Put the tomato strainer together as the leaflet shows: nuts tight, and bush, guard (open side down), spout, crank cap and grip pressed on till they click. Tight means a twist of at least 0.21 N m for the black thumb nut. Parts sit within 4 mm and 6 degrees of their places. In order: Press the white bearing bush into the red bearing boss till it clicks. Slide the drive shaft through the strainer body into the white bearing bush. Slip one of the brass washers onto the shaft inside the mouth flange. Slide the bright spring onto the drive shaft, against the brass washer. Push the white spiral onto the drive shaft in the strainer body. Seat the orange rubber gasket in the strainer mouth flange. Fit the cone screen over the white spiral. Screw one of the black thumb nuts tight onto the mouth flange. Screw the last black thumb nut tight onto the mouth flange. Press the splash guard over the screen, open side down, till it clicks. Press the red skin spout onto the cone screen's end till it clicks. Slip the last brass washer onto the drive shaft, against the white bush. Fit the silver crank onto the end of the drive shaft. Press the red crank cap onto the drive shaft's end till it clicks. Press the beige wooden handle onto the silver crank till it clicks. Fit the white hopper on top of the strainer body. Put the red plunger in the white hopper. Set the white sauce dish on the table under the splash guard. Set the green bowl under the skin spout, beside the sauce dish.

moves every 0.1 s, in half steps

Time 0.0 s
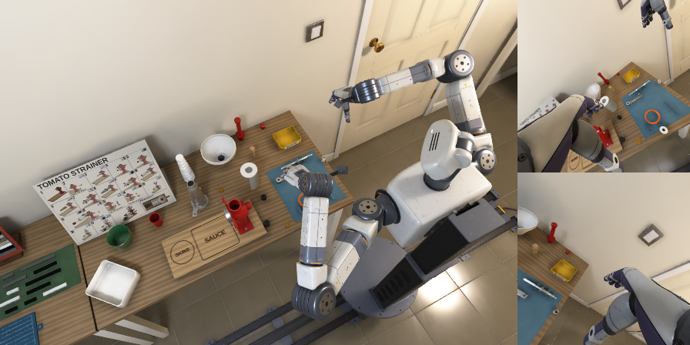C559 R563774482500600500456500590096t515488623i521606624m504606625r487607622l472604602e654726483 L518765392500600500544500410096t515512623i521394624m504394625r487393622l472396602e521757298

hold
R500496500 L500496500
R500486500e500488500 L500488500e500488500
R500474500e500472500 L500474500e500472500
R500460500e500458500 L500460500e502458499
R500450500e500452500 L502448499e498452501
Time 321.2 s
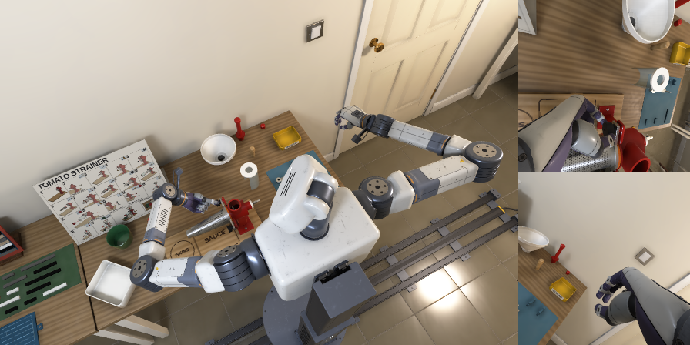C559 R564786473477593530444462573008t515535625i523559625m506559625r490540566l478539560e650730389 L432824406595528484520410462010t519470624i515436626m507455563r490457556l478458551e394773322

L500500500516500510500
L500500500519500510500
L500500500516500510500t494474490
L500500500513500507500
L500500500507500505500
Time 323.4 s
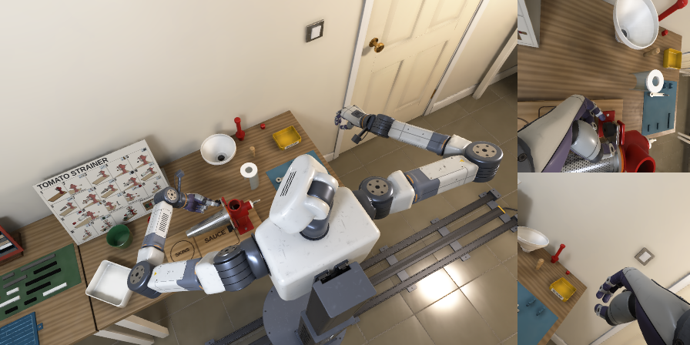C559 R564786473477593530444462573008t515535625i523559625m506559625r490540566l478539560e650730389 L432824406593535488525417450028t515483625i515424625m507457572r490460562l479461558e393773317

L488494504501500502500t500500499i500499500m500499503r500500502l500500502
L467482510505502504500t500501500i500499500r500500502
L481472528513510516500t500511500i500489500r500500502
L535472554524522533500i500490500r500500502
L584478576534528548500t500510500i500491500r500500502
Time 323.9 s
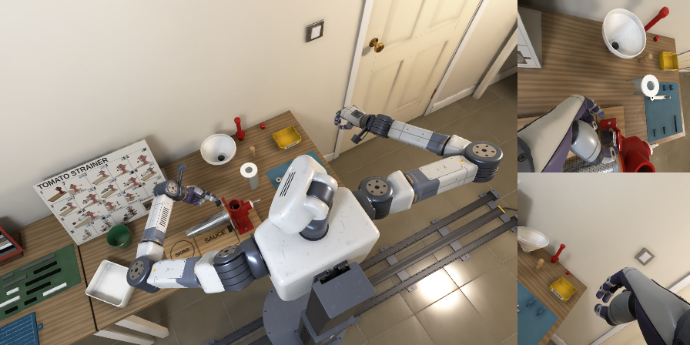C559 R564786473477593530444462573008t515535625i523559625m506559625r490540566l478539560e650730389 L433820413585550484532427439042t515492624i515414625m507456574r490460565l478461559e392771321

L602490585539528554500t500509500i500491500
L594502582537524555500t500509500i500491500
L582510579535518554500t500510500i500490500
L566510576530512554500t500509500i500492500
L563508578524508560500t500508499i500493499
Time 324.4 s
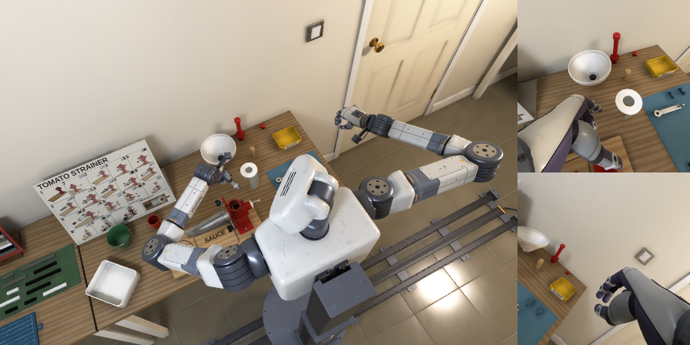C559 R564786473477593530444462573008t515535625i523559625m506559625r490540566l478539560e650731389 L452822433550586492544467417064t515507624i515399625m507456574r490460566l478461559e399776339

L567502582518502565500t500507498i500494498
L572496587512498571500t500504499e583498635
L564502580509494565500e587490626
L547518561504494552500
L527528535503496532500
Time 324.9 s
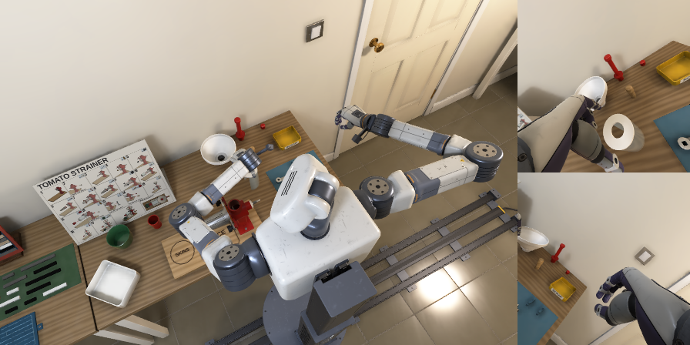C559 R564786473477593530444462574008t515535625i523559625m506559625r490540566l478539560e650731389 L465824451503600500554498416072t515512623i515394623m507456574r490460566l478461559e418776367

L510518515501498515500
hold
hold
hold
hold
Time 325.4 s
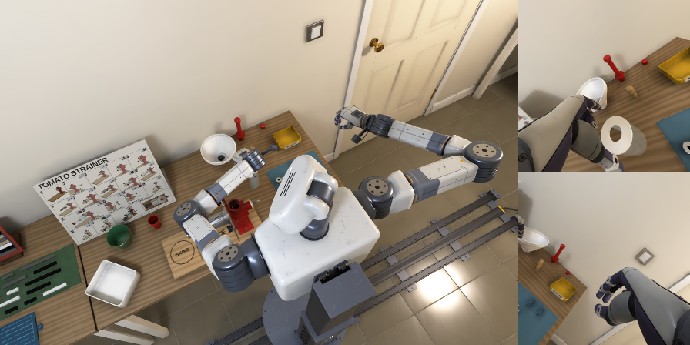C559 R564786473477593530444462573008t515535625i523559625m506559625r490540566l478539560e650731389 L465825452499600501554501416072t515512623i515394623m507456574r490460566l478461559e421776370

hold
hold
L501502497
hold
hold
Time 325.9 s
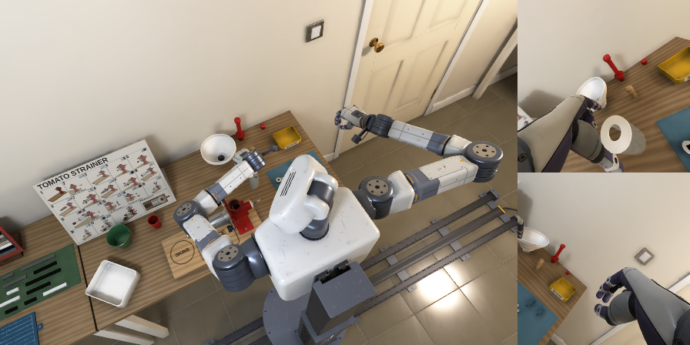C559 R564786473477593530444462573008t515535625i523559625m506559625r490540566l478539560e650731389 L465826452499600501554501416072t515512623i515394623m507456574r490460566l478461559e421776370

hold
Li501500500
Li502500500m499500504
Li504500501m499496522
Li507500501m498473543
Li507500501m499448544
Lm500449526
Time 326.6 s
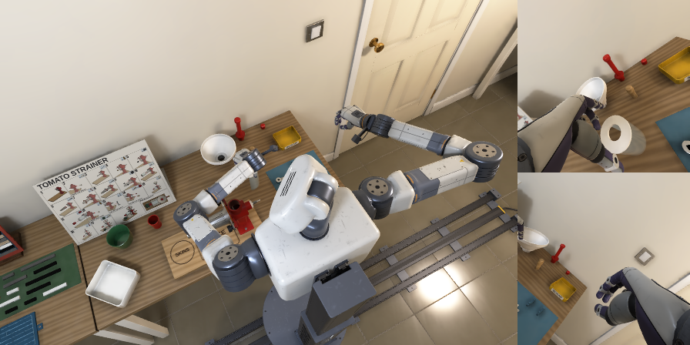C559 R564786473477593530444462573008t515535625i523559625m506559625r490540566l478539560e650731389 L465826452499600501554501416084t515512623i522394624m504431619r490460566l478461559e421776370

Lm503464507
Lm502483500
hold
L500502500
L500518500500502500500
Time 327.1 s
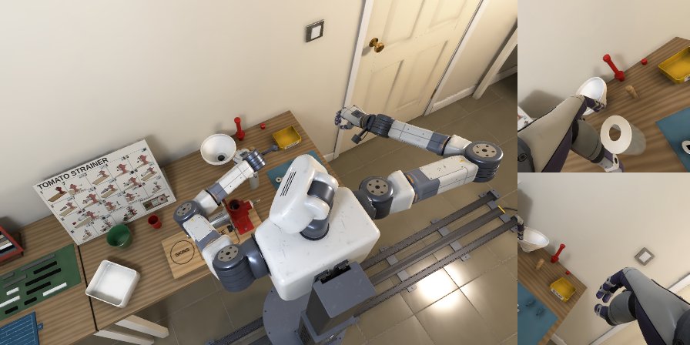C559 R564786473477593530444462573008t515535625i523559625m506559625r490540566l478539560e650731389 L465826452499600501554501416096t515512623i524396625m506394626r490460566l478461559e421776370

L500536500499502498500
L500546500499504498500
L498546501
L498538501
L498528501
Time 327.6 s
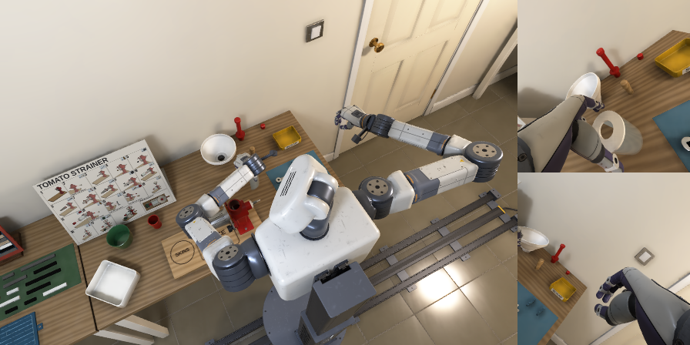C559 R564786473477593530444462573008t515535625i523559625m506559625r490540566l478539560e650731389 L465835452500600500553500415096t515512623i524396625m506394626r490460566l478461559e423780368

L500516500
L500510500
hold
hold
hold
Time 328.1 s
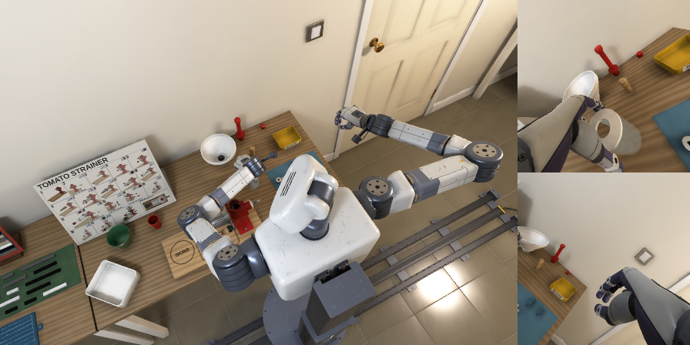C559 R564786473477593530444462573008t515535625i523559625m506559625r490540566l478539560e650731389 L465838452500600500553500415096t515512623i524396625m506394626r490460566l478461559e423781368

Lt500489502i500512501m500512500
hold
Lt500486501i500511500m500511500
Lt500490499i500508499m500511499
Lt500492499i500510499m500511499
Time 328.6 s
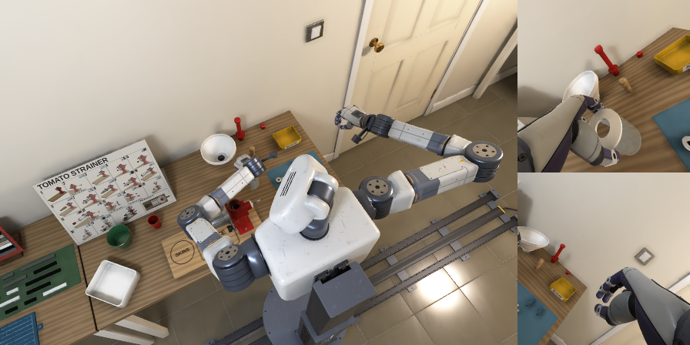C559 R564786473477593530444462573008t515535625i523559625m506559625r490540566l478539560e650731389 L465838452500600500553500415073t515498624i524410625m506410625r490460566l478461559e423781368

Lt500504500i500498500m500507500
Lt501487501i500502501m500502500r500500499
Lt501473499i499508500m500506499r500500497l501500498
Lt502463496i499516499m500511498
Lt501469497m500515498r500500497l501499497
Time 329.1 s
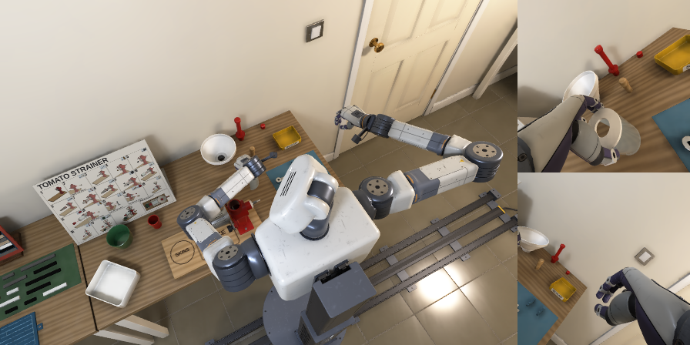C559 R564786473477593530444462573008t515535625i523559625m506559625r490540566l478539560e650731389 L465838452500600500553500415070t515495625i524410625m506410625r490460563l479460557e423781368

Lt502469496i499518499m500517497r500500497
L500494500l500500498
L498470501499500498500m499516498r500500497l500500498e489484506
L493440499498496492500e477474503
L467414488499486476500r500499497l500499498e452470482
